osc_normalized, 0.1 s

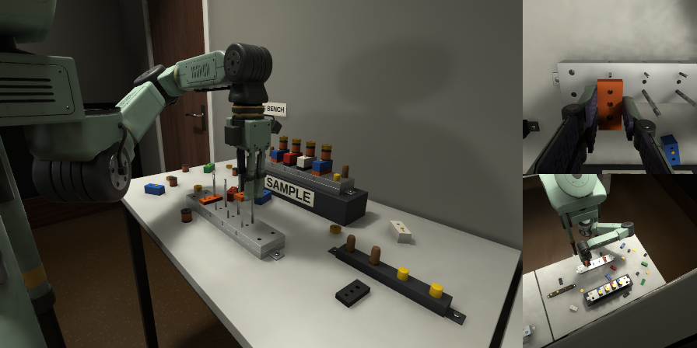R 492 -115 971, 0 0 -100, 1 100 0, 25. Base. Camera 170 -522 1175, 63 71 -32, 75 -66 1

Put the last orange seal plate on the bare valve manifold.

[0.000, 0.000, -0.039, 0.000, 0.000, 0.000, 0.78, 0.000, 0.000, 0.000]
